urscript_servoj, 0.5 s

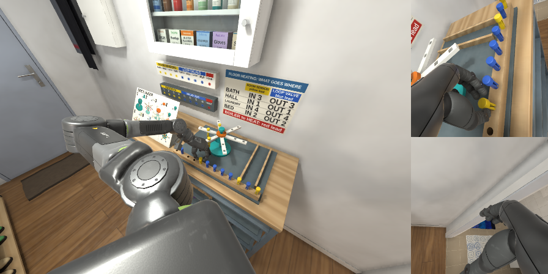R joints 125 23 -74 56 -100 102 -148, 539 -175 610, -1 0 -100, 100 0 -1, 96, tips 15 -12 123, 21 106 124, 4 106 125, -13 107 122, -28 104 102. L joints 98 124 -119 110 109 -43 -54, 208 522 83, 0 0 -100, -91 42 0, 22, tips 15 -29 125, 24 -65 125, 7 -66 125, -10 -41 66, -21 -39 59. Torso joints 397. Base. Head 65 40. Camera 26 79 638, 32 69 -65, 90 -43 0
servoj([2.1858, 0.3987, -1.2963, 0.9720, -1.7394, 1.7732, -2.5891]) # right
rq_move(0) # right
set_thumb([0.015, -0.012, 0.123]) # right
set_index([0.021, 0.106, 0.124]) # right
set_middle([0.004, 0.106, 0.125]) # right
set_ring([-0.013, 0.107, 0.122]) # right
set_little([-0.028, 0.104, 0.102]) # right
servoj([1.7056, 2.1595, -2.0829, 1.9127, 1.8976, -0.7508, -0.9383]) # left
rq_move(197) # left
set_thumb([0.015, -0.029, 0.125]) # left
set_index([0.024, -0.065, 0.125]) # left
set_middle([0.007, -0.066, 0.125]) # left
set_ring([-0.010, -0.041, 0.066]) # left
set_little([-0.021, -0.039, 0.059]) # left
set_torso([0.397])
set_base([0.000, 0.000, 0.0000])
set_head([1.1305, 0.7064])

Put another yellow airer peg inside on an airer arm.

servoj([1.7048, 2.1611, -2.0805, 1.9135, 1.8976, -0.7523, -0.9381]) # left
rq_move(255) # left
set_thumb([0.015, -0.033, 0.125]) # left
set_index([0.024, -0.060, 0.125]) # left
set_middle([0.007, -0.057, 0.125]) # left
set_base([0.000, 0.000, 0.0001])
